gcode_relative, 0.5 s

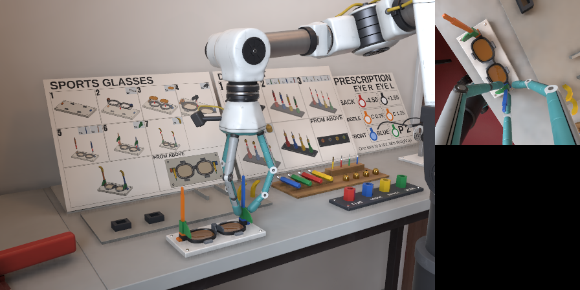R 370 99 46, -3 1 -100, 48 -88 -2, 20, tips 0 -17 200, 15 8 199, -14 8 200. Camera -278 584 369, 81 -54 -24, -55 -83 0

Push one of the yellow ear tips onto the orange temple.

G91 G1 X0.0 Y-0.8 Z67.2 A0.0 B0.0 C0.0 S20.4
